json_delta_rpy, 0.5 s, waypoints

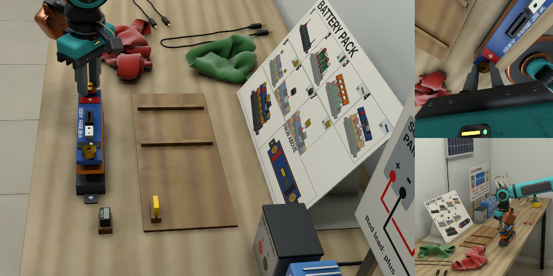R 586 111 108, 0 0 -100, -62 -78 0, 24. Camera 648 -741 719, 17 74 -65, 99 -13 11

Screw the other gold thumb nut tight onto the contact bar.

{"arm": {"position": {"x": 3.0, "y": -0.2, "z": -3.3}, "rotation": {"roll": -0.5, "pitch": -0.3, "yaw": -75.6}, "grip": 0.00}}
